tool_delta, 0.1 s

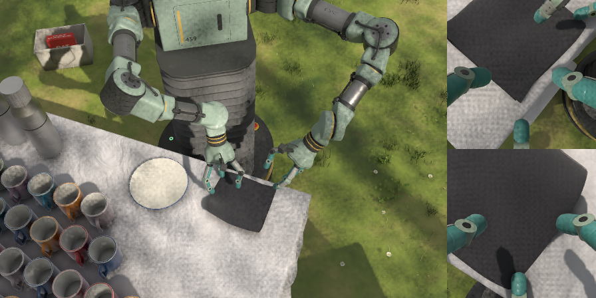R -60 1240 705, 8 91 -41, -94 21 27, 79, tips 0 -46 147, 40 23 147, -44 22 147. L 106 1203 704, -61 76 -21, -64 -32 69, 68, tips 0 42 147, 36 -21 147, -37 -21 147. Camera 1278, -4 83 56, 100 5 0

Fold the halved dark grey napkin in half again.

R506497487505500493487t500503500i497498500m506500500 L512497512506495497502t500501500i501499500m499499500
